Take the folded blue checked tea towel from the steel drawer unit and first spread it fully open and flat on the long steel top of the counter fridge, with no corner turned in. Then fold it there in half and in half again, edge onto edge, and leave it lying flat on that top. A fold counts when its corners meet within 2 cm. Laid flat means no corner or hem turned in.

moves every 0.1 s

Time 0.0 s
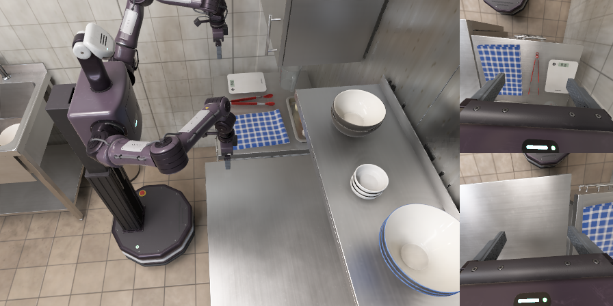C554 R495774447500600500493500600110e453688388 L487732571500600500493500600110e410661571

R499499499 L499499499
L498499500
L497499502
L496498506500501499500
L495497511500502498500
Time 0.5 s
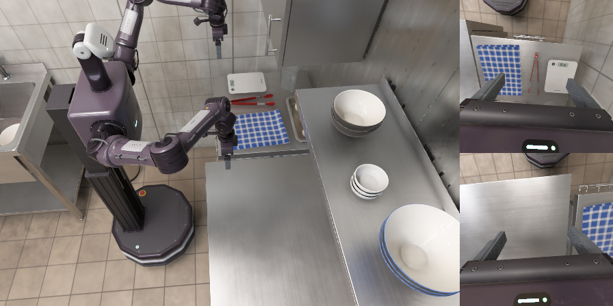C554 R495774447500600500493500600110e453688388 L487732572501600500494500600110e410661571

L492497516500502497500
L490498520500502497500
L489498523500503497500
L488499526499504496500
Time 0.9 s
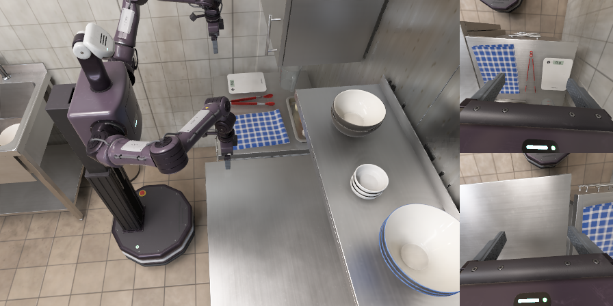C554 R495774447500600500493500600110e453687388 L483731581505600499498501600110e403663576

R499500499 L485501527499505495500e482505512
L483504528499506495500e479506512
L481506529499507495500
L480510528499508495500
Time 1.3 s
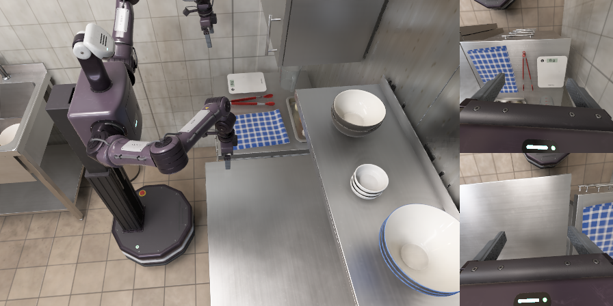C554 R495774447500600500493500600110e453688388 L476733594513599496508503600110e392666583

L481516525498509495500
L482521521497510494500
L483525516497512494500
L486529509497515493500
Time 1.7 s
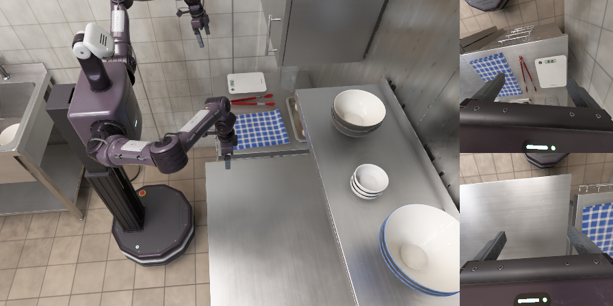C554 R495774447500600500493500600110e453688388 L469742604520597489524506597110e381676592

L490533502497516492500
L494536495497517492500
L498537487497519492500e493536515
L503537480497520492500e498538514
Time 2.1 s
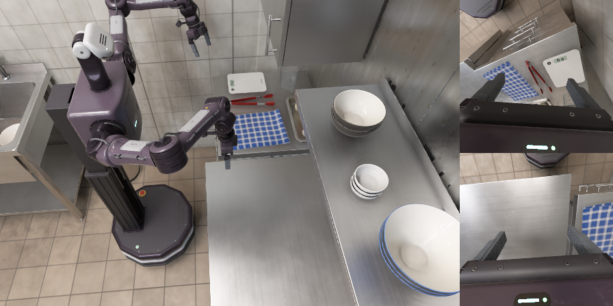C554 R495774447500600500493500600110e453688388 L466759603528593477550506586110e374691599

L507536475498520492500e502539512
L508534470499520492500e507537509
L510531465499520492500e511536507
L512528461500521492500e515534506
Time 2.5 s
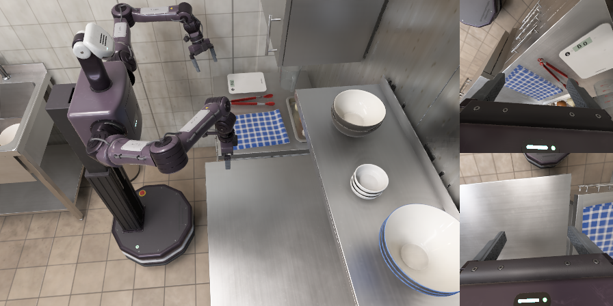C554 R495774447500600500493500600110e453688388 L471774590530589465575501566110e376707603

L514524459502521492500e520530504
L514521458503522493500
L515517456504523493500e527525501
Re501499503 L515514455505523492500e529519499
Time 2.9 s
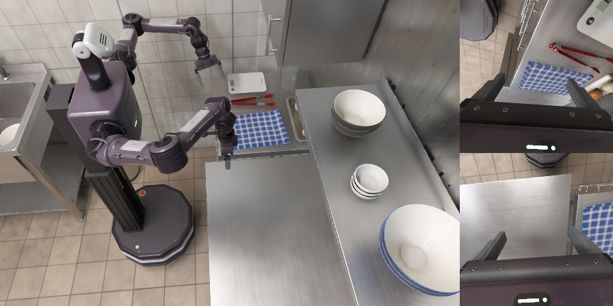C554 R495774447500600500493500600110e453687388 L478784572526587459593489536110e385719604

L515509455507524491500e531513498
L513506457508525492500e532510495
L511504459509525492500e533505494
L511502462511525491500e534499493
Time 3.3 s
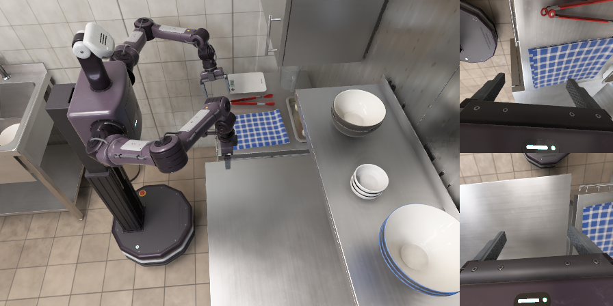C554 R495774447500600500493500600110e453687388 L485788553522589460597475496110e398723602

L510499466512524491500e533494492
L509498470512524492500e531492490
L507497476513523492500e529489490
L507496481514522492500e527484490
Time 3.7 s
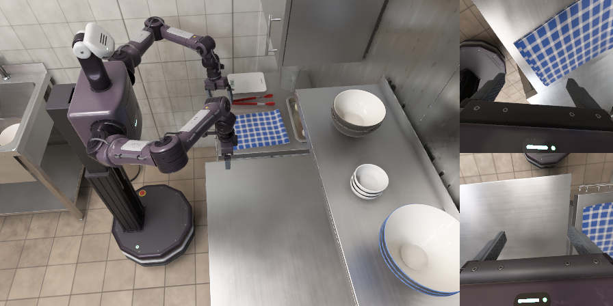C554 R495774447500600500493500600110e453687388 L489788540520593470584467456110e411719599

L507495485514521492500e524482489
L506494489515519492500e522481488
L505494494515517493500e519479488
L505493497514516494500e517481488
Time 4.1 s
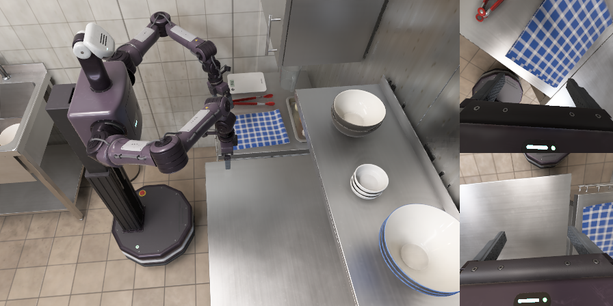C554 R495774447500600500493500600110e453687388 L492786535525596485562473426110e420710594

L505493500514515495500e515482488
L505493503513513495500e512480488
L505492504512511495500e510483489
L505491505511510496500e509483489
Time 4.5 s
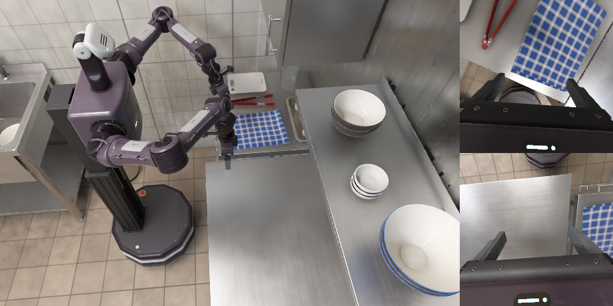C554 R495774447500600500493500600110e453687388 L495783536530595499543485411110e424702590

L503492505510509497500e507486491
L503493505509507497500e506488492
L502495505507505498500e505489492
L502495504506504498500e504492494
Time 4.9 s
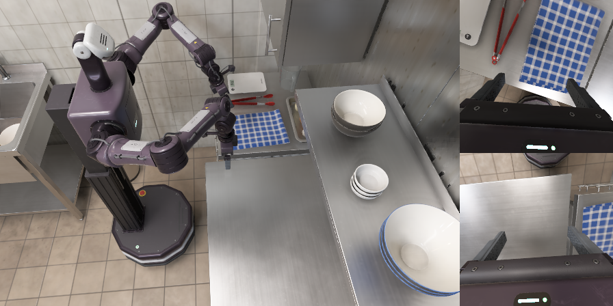C554 R495774447500600500493500600110e453687388 L497780539534594508532496405110e426696587

L501496503504503499500e503495496
hold
L499498500501500500500
hold
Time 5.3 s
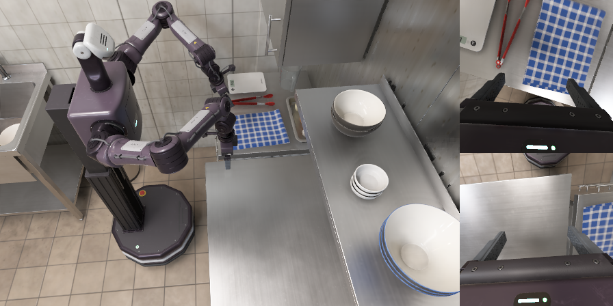C554 R495774447500600500493500600110e453687388 L498779540535593511529500404110e426694586

hold
hold
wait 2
L497499499
hold
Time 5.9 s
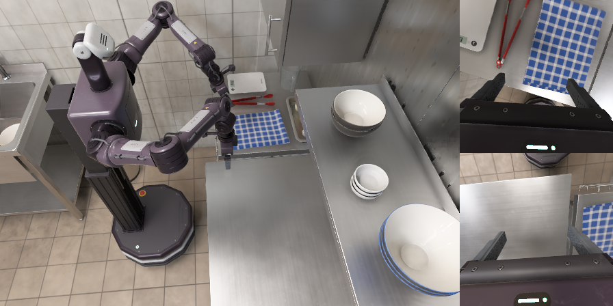C554 R495774447500600500493500600110e453687388 L497779540535593511529500404110e426694586

hold
L499499499
hold
R499498502501498499480 L499499499500500500484
R502492513504488495500e497491504
